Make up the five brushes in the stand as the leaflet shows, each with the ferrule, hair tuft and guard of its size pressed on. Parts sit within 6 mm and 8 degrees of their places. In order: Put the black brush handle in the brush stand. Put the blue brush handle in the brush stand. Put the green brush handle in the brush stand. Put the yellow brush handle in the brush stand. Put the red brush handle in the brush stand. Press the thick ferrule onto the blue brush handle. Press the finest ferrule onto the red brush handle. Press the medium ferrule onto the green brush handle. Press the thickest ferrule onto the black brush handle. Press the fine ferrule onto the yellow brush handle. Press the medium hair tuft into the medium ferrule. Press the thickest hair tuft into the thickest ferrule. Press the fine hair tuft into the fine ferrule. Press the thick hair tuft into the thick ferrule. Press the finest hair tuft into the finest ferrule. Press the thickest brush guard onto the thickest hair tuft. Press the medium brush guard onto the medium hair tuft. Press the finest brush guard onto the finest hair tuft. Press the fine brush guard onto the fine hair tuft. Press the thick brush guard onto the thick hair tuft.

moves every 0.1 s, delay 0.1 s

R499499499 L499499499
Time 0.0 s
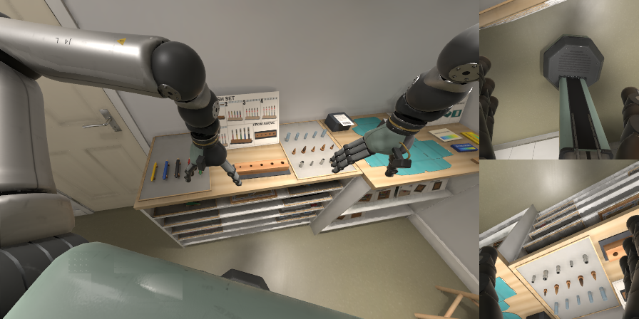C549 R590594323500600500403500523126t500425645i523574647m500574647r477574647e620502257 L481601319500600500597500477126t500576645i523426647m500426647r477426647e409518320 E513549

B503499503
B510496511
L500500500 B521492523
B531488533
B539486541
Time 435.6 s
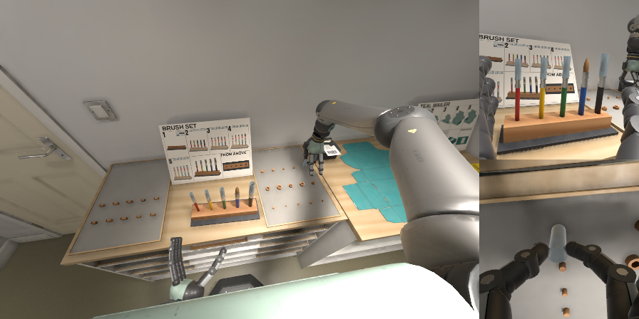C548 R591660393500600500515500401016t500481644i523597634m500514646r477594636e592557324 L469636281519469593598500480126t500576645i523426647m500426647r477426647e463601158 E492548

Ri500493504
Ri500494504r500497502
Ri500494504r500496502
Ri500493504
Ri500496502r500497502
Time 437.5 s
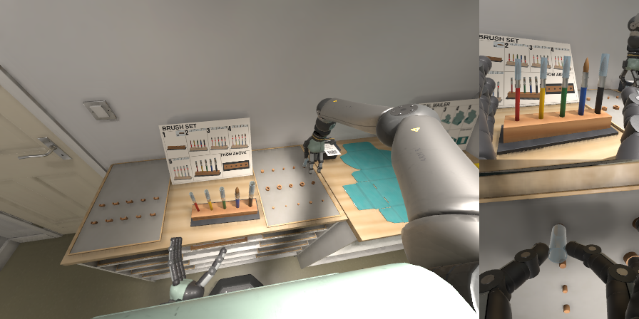C548 R591658393500600500515500401015t500481644i523581644m500514646r477582644e593556324 L469636281519469593598500480126t500576645i523426647m500426647r477426647e463601158 E492548

R493477493
R487470489
R477464485
R470461481
R467460479t500506498i500499501m500492497r500499500
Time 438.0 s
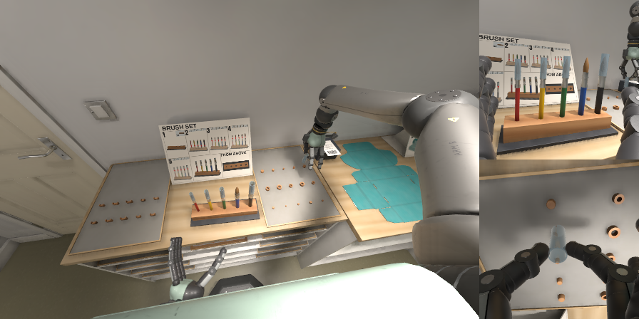C548 R583643388500600501515501401015t500481644i523581644m500514646r477582644e599546320 L469636281519469593598500480126t500576645i523426647m500426647r477426647e463601158 E492548

R467462478t500507498i500498501m500491497r500498501
R468467478r500497501e502478495
R469472479i500498501m500490497
R469475478t500505498m500492497e496478497
R468476478t500506498m500490496e493477497
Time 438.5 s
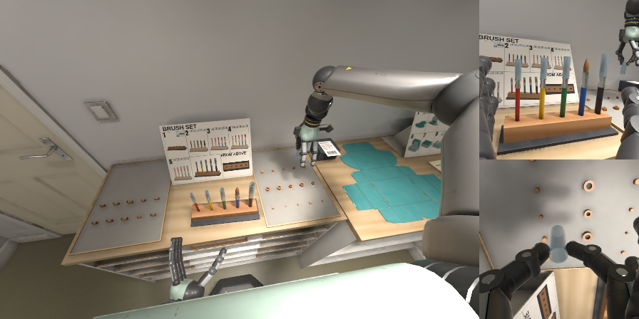C548 R566626376500600501515501401015t500482644i523579645m500514646r477578645e603535316 L469636282519469593598500480126t500576645i523426647m500426647r477426647e463602158 E492548

R467476478t500505498m500491497
R465477478t500503499i500502499m500495498r500502499e489479499
R463478477499499500500t500502500i500506497m500496499r500506497
R462480475i500508496r500508496e484479499
R462482474i500508496r500508496e483478498
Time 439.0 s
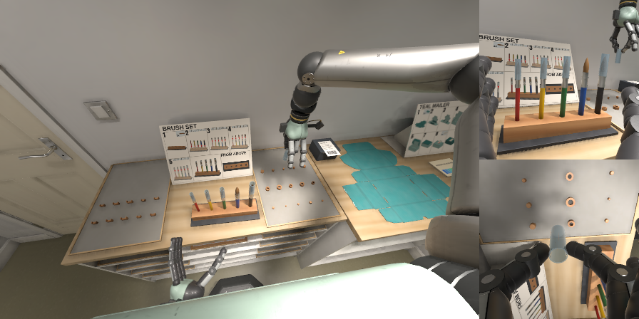C548 R548614365500600500515500401016t500481645i523582643m500514647r477581643e599523315 L469636282519469593598500480126t500576645i523426647m500426647r477426647e463602158 E492548

R462484473t500503499r500506497
R463487472t500504498m500494498r500502499
R465490472m500495498r500501499e484490503
R465492473t500503499i500501499m500496498r500501499e480483500
R465495471i500502499r500502499
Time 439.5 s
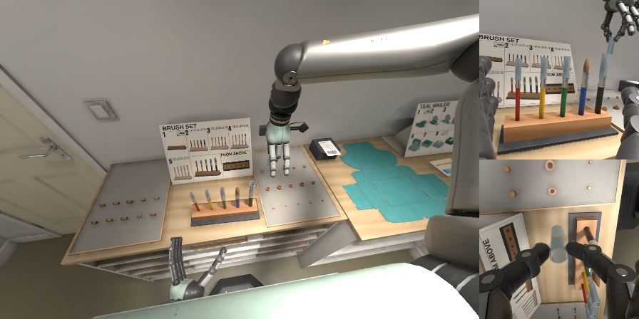C548 R528607350500600500515500401015t500482644i523588640m500515647r477588640e590515315 L469636282519469593598500480126t500576645i523426647m500426647r477426647e464602158 E492548

R467498466e482492502
R469499463i500501499
R469500466i500501499
R469501472m500494499
R466503482i500499500m500496499r500499501
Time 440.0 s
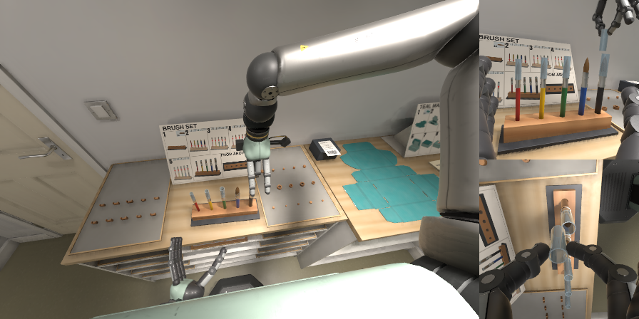C548 R510606333500600500515500401015t500481644i523590639m500515646r477590639e579510317 L469636282519469593598500480126t500576645i523426647m500426647r477426647e464602158 E492548

R465506490i500499500r500499500e468501507
R476506495
R489505497i500501500r500501499
R498503498
R501502498
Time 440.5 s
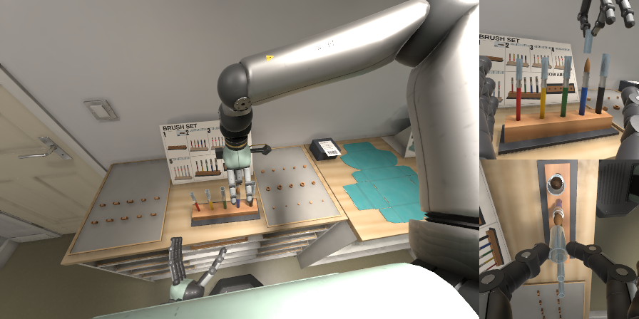C548 R498609329501600500515500401015t500481644i523590639m500514647r477589639e567510319 L470636282519469593598499480126t500576645i523426647m500426647r477426647e464601158 E492548

R501501499m500495498
hold
hold
hold
hold
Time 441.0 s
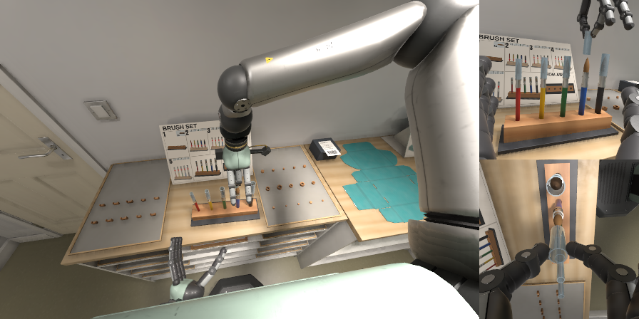C548 R498610329500600500515500401015t500481644i523590639m500514646r477590639e567511320 L469636282519469593598500480126t500576645i523426647m500426647r477426647e464601158 E492548

hold
hold
hold
R501500499
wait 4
R502500499499500501500
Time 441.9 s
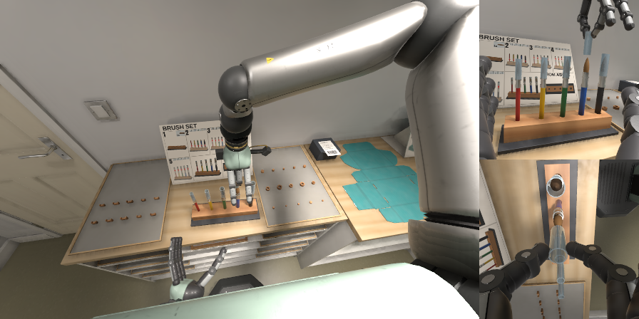C548 R498610329500600500515500401015t500481644i523590639m500514646r477590639e567511320 L469636282519469593598500480126t500576645i523426647m500426647r477426647e464601158 E492548

R503502499
R503503499499500501500
R501503500
R500504499
R500505499
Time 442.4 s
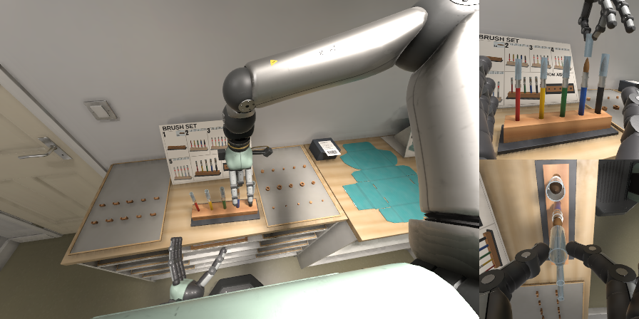C548 R499611329499600498515498401015t500481644i523590639m500514646r477590639e569512320 L469636282519469593598500480126t500576645i523426647m500426647r477426647e464601158 E492548

R500505499
R500505499
R500504499
R500504499
R500504499
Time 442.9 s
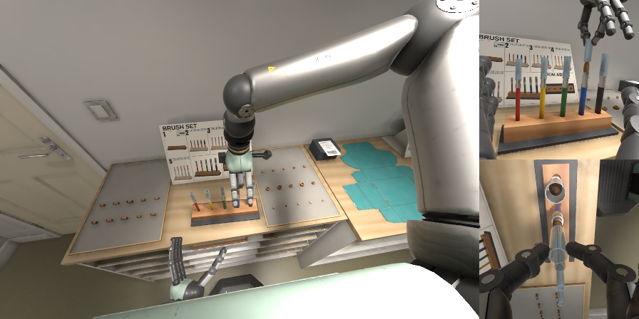C548 R499614329499600498515498401015t500481644i523590639m500514646r477590639e568514321 L469636282519469593598500480126t500576645i523426647m500426647r477426647e464601158 E492548

R500504499
R500505499
R500505499
R500504499
R500504499
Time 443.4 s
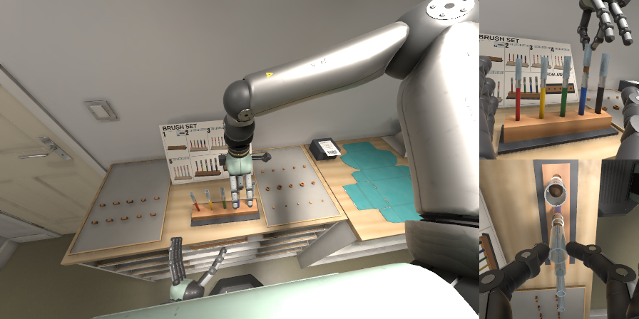C548 R499617329499600498515498401015t500481644i523590639m500514646r477590639e568516322 L469636282519469593598500480126t500576645i523426647m500426647r477426647e464601158 E492548

R500504499
R500504499
R501505499
R501505499
R500505498
